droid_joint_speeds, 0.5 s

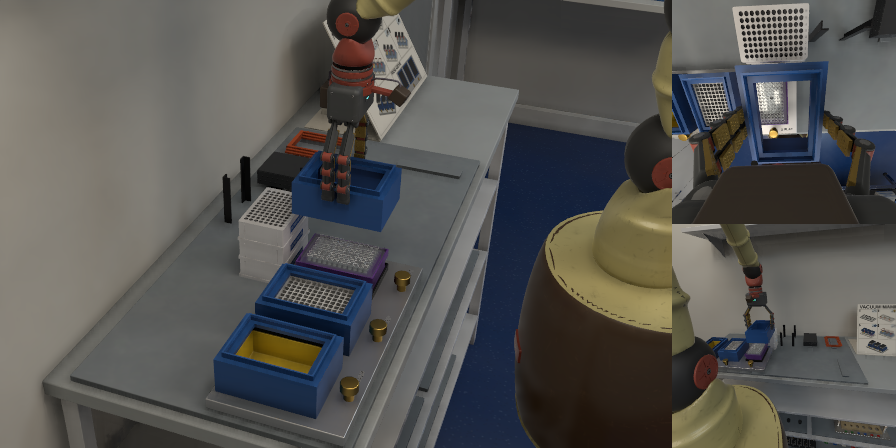R joints 12 0 30 102 0 48 3, 506 -98 1063, 0 -1 -100, -25 -97 1, 112. Torso joints 262. Base. Camera 443 1133 1752, 5 -84 -53, -100 -8 3

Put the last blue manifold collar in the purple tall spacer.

[-0.13, 0.06, 0.11, 0.04, 0.00, -0.22, 0.15, 0.21, 0.000, 0.000, 0.000, 0.000]
